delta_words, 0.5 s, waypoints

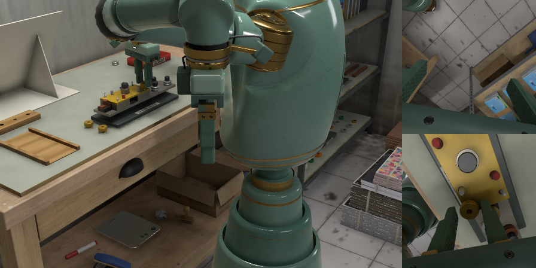R -175 533 1472, 0 100 0, -67 0 74, 33. L 8 363 740, 0 100 0, -1 0 -100, 110. Base. Camera 638, 0 43 90, 100 1 0

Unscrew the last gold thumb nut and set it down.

R away 1 close 20 L right 0 B500500500
